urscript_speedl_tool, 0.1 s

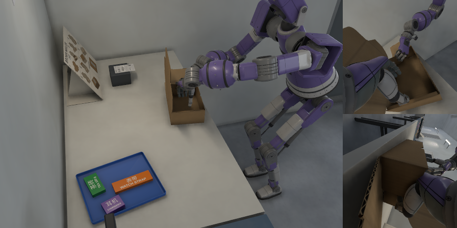R 16 1012 1429, -91 40 -9, 10 0 -100, 0, tips 18 36 107, 20 50 108, 6 45 63, -10 43 56. L 74 941 1239, 0 100 0, 28 0 -96, 64, tips 14 -7 124, 21 -86 125, 4 -86 125, -13 -86 122. Base. Camera 1063, 0 64 77, 100 0 0

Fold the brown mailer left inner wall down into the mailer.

speedl(in_tool([0.000, 0.000, 0.000, 0.00, 0.00, 0.00]), a=5) # right
rq_move(255) # right
set_thumb([0.000, 0.000, 0.000]) # right
set_index([0.000, 0.000, 0.000]) # right
set_middle([0.000, 0.000, 0.000]) # right
set_ring([0.000, 0.000, 0.000]) # right
speedl(in_tool([0.000, 0.000, 0.000, 0.00, 0.00, 0.00]), a=5) # left
rq_move(85) # left
set_thumb([0.000, 0.000, 0.000]) # left
set_index([0.000, 0.000, 0.000]) # left
set_middle([0.000, 0.000, 0.000]) # left
set_ring([0.000, 0.000, 0.000]) # left
set_base([0.000, 0.000, 0.00])
